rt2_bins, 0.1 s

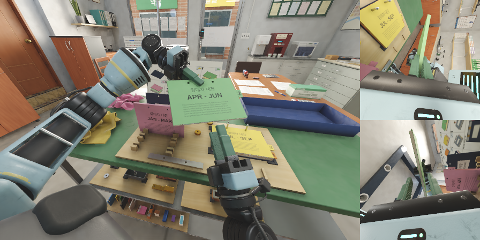R 474 88 174, 65 58 50, 37 33 -87, 40. L 576 193 255, -10 -91 -40, -35 -34 87, 8. Base. Head 32 35. Camera 227 46 378, 70 43 -57, 53 -85 0

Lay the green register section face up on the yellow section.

0 132 131 130 128 128 130 163 128 128 128 128 128 128 255 128 128 128 128 128
